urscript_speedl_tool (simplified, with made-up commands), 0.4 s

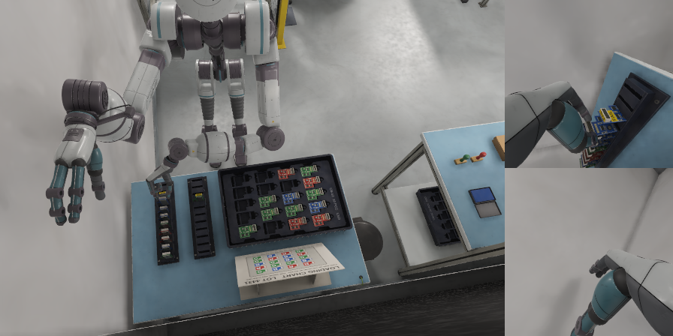R -344 678 209, 4 58 -81, 2 -81 -58, 119, tips 21 -14 152, 30 130 154, 6 130 154. L -397 1462 488, 12 69 -72, 99 -1 15, 13, tips 21 -34 153, 23 -79 155, 9 -54 83. Base. Camera 1582, 2 92 40, 100 -2 0

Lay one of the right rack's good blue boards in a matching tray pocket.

right: speedl(in_tool([0.000, 0.000, 0.000, 0.00, 0.00, 0.00]), a=5)
right: rq_move(0)
right: set_thumb([0.000, 0.000, 0.000])
right: set_index([0.000, 0.000, 0.000])
right: set_middle([0.000, 0.000, 0.000])
left: speedl(in_tool([-0.136, 0.066, -0.135, -0.01, 0.06, -0.11]), a=5)
left: rq_move(255)
left: set_thumb([0.002, -0.002, 0.000])
left: set_index([0.000, 0.000, 0.000])
left: set_middle([0.000, -0.002, -0.010])
set_base([0.000, 0.000, 0.000])
